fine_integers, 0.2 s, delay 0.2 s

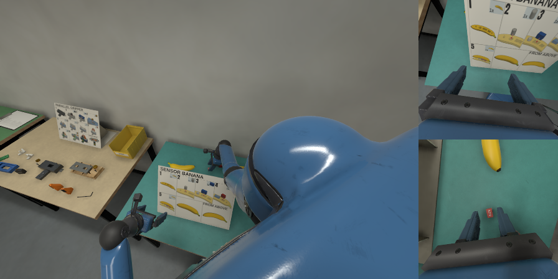R 510 -482 50, 24 29 -93, 78 -63 1, 40. L 423 -47 245, 28 -50 -82, -88 -48 0, 94. Base. Camera 87 -56 949, 49 -48 -72, -70 -71 0
51030,-48181,4952,-26455,-12671,-5247,3987,42304,-4744,24479,23516,-13979,7469,9400,0,0,0

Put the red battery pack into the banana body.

51654,-47625,2943,-26217,-13198,-5013,3187,42351,-4781,24456,23515,-13978,7462,9400,5,-2,2
